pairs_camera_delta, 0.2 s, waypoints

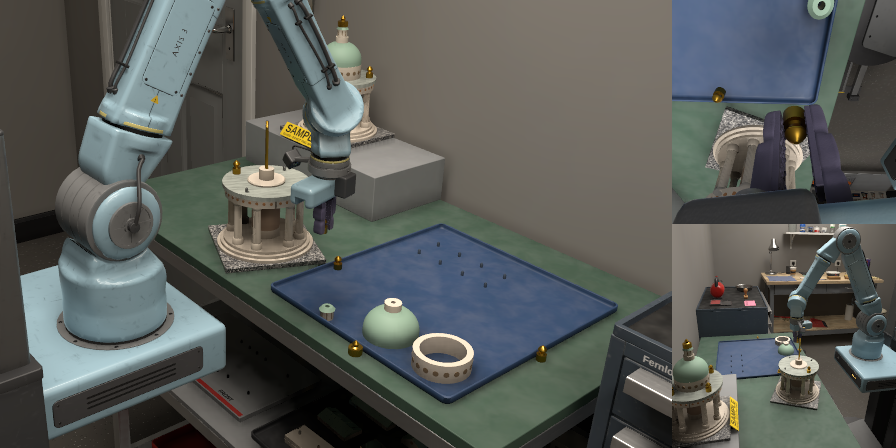R -16 -3 1402, -6 91 42, -56 32 -77, 14. Camera 729, 5 -91 -42

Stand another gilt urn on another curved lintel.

position x=-45 y=-33 z=+35 rotation rx=+0.1 ry=-0.1 rz=+0.1 grip=-14
